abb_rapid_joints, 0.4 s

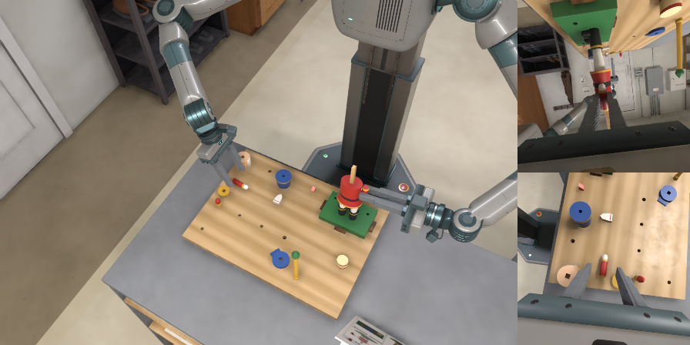R joints 65 51 -90 99 -95 59 135, 568 -234 911, 0 34 -94, 100 0 0, 57. L joints 22 52 -43 95 144 -58 81, 514 171 1031, 5 -100 -8, 100 5 1, 17. Torso joints 867. Base. Camera 1194 330 2101, -46 -34 -82, -51 86 -7
T_ROB_R: MoveAbsJ [65.3,51.1,-90.0,99.4,-94.7,58.5,135.3], vmax, fine, tool0;
T_ROB_R: g_MoveTo 56.9;
T_ROB_L: MoveAbsJ [22.1,52.1,-42.5,94.6,144.0,-57.9,80.7], vmax, fine, tool0;
T_ROB_L: g_MoveTo 16.8;
Set_torso [867.5];
Set_base [0.0,0.0,0.0];

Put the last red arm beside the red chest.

T_ROB_R: MoveAbsJ [63.0,48.8,-90.5,97.0,-96.5,56.6,135.4], vmax, fine, tool0;
T_ROB_R: g_MoveTo 38.9;
T_ROB_L: MoveAbsJ [22.2,52.1,-42.6,94.6,143.9,-57.8,80.9], vmax, fine, tool0;
T_ROB_L: g_MoveTo 0.5;
Set_base [-0.1,-0.1,0.0];
